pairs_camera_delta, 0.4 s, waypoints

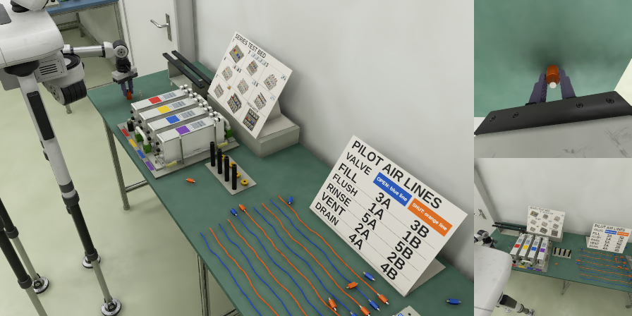R -527 -318 2024, -1 77 64, -67 47 -57, 24. Base. Camera 1082, 1 -77 -64

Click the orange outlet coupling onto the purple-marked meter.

position x=+1 y=-14 z=-12 rotation rx=+0.0 ry=+0.2 rz=+0.2 grip=-24 | base forward=+0 left=+0 turn_left=+0.0
